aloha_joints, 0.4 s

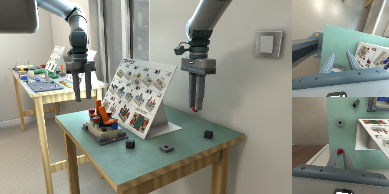R joints 91 42 -122 103 -98 59 -109, 576 -267 135, 1 0 -100, 14 99 0, 23. L joints 78 40 -127 138 -131 70 -141, 331 191 100, 0 0 -100, 94 34 0, 50. Torso joints 918. Base. Camera -1 -801 367, 55 80 -25, 83 -57 0
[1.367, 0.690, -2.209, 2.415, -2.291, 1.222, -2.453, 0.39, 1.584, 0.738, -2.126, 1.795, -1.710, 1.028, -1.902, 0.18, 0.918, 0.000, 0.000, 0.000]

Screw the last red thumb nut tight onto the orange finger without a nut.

[1.377, 0.692, -2.206, 2.424, -2.280, 1.227, -2.451, 0.39, 1.634, 0.781, -2.139, 2.157, -1.842, 1.113, -1.572, 0.13, 0.913, 0.000, 0.000, -0.001]
